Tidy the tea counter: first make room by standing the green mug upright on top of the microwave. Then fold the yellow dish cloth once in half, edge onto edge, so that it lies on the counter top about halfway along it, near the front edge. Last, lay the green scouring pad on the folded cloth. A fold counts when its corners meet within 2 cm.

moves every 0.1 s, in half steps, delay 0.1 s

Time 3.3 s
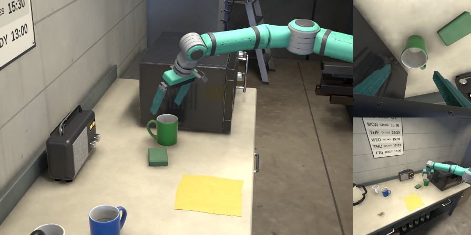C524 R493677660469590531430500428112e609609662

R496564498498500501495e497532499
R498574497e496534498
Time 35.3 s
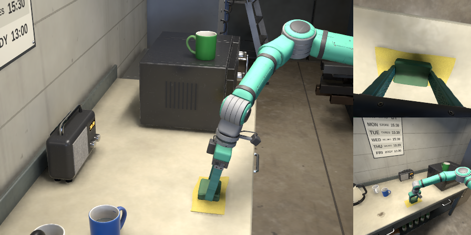C524 R529707572480598503484500401084e600605642

R499498506
hold
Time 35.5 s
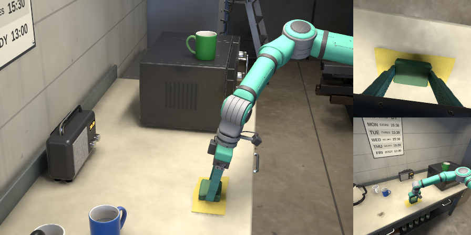C524 R530707571480598503485500401084e600605641

R499500503
R499500503500500500529
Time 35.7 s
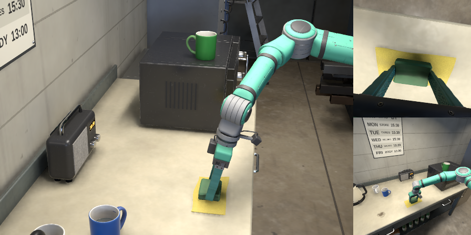C524 R530707572480598503484500401084e600605642

hold
hold
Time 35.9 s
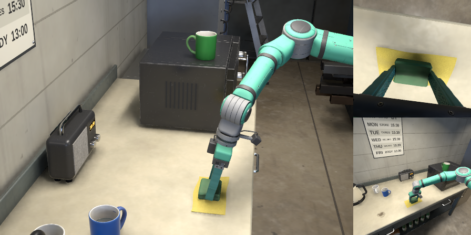C524 R530707572480598503484500401084e600605642

hold
R502496499
